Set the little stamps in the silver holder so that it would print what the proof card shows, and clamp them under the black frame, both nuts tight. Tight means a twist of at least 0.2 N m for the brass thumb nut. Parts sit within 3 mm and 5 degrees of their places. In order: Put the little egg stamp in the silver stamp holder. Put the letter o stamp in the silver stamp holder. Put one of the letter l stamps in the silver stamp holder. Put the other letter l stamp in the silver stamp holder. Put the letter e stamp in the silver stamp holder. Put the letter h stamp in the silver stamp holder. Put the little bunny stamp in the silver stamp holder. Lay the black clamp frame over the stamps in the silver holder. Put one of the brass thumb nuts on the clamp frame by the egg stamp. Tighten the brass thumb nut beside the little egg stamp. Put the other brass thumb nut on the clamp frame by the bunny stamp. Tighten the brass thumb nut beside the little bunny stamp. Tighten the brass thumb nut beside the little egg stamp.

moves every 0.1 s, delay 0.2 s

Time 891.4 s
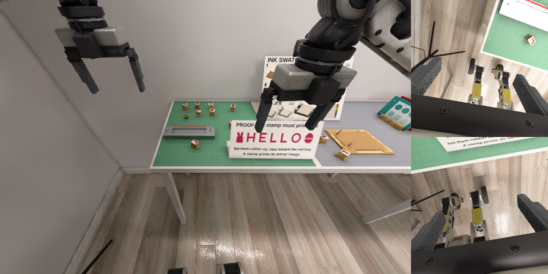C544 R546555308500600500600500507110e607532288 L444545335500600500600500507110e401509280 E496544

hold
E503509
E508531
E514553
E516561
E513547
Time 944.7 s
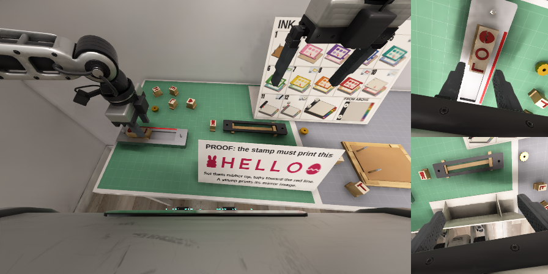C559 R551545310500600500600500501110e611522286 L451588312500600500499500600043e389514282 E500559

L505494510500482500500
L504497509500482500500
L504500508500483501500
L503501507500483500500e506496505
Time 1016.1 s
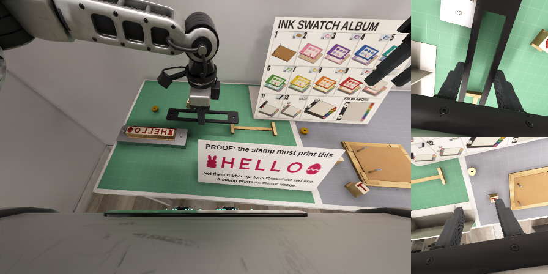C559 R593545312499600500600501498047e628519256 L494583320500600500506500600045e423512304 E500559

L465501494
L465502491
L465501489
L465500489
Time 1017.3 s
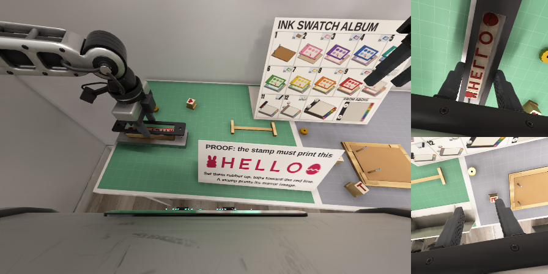C559 R593546312500600500600500498047e628520256 L456588311500600500506500600045e391515284 E500559

L500504500
L500502500
hold
hold
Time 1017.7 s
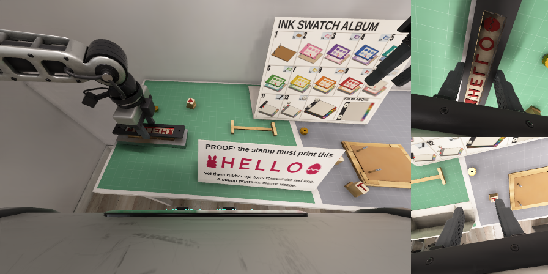C559 R593545312500600500600500498047e628519256 L455590311499600500506500600045e391516285 E500559

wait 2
L501500500
L501501501
L500502501
L500501501501500500500
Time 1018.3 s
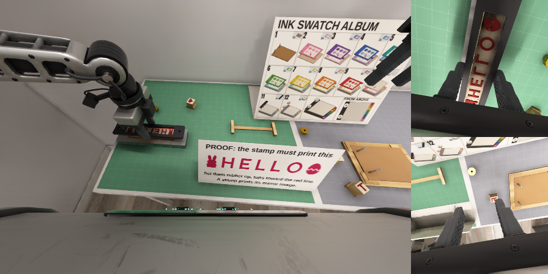C559 R593545312500600500600500498047e628519256 L455591311499600500506500600045e391516285 E500559

L500501500
hold
hold
hold
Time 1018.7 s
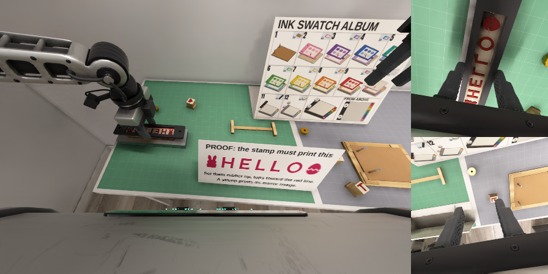C559 R593545312500600500600500498047e628519256 L455591311499600501506499600045e391516285 E500559

hold
hold
L499500500
hold
hold
L500500499
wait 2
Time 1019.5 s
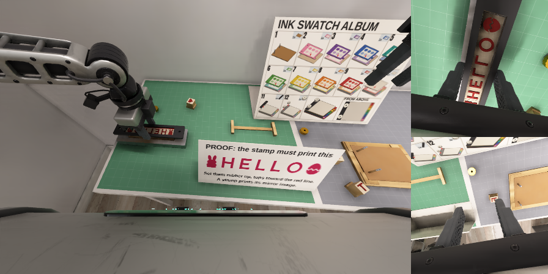C559 R593545312500600500600500498047e628519256 L455591311499600501506499600045e391516285 E500559

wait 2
L500501501
hold
L500501500
L500501500
hold
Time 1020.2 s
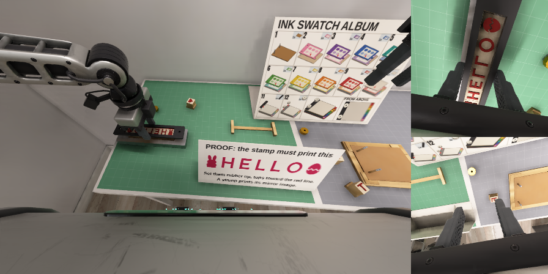C559 R593545312500600500600500498047e628519256 L455592311499600501506499600045e391516285 E500559

L500501500
L500501499
L500501499
L500501500
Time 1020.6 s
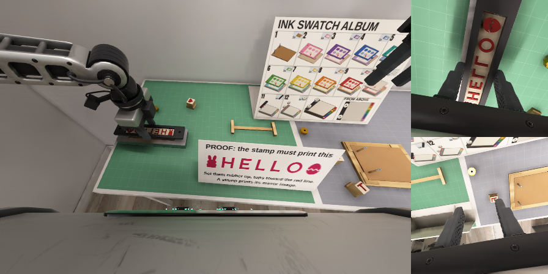C559 R593545312500600500600500498047e628519256 L455592311499600501506499600045e391517285 E500559

L500501500
L500501500
L500501500
L500501500
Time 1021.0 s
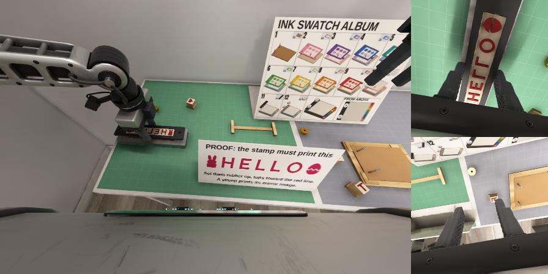C559 R593545312500600500600500498047e628519256 L455593311499600501506499600045e391517285 E500559

L500501500
L500501500
L500502500
hold
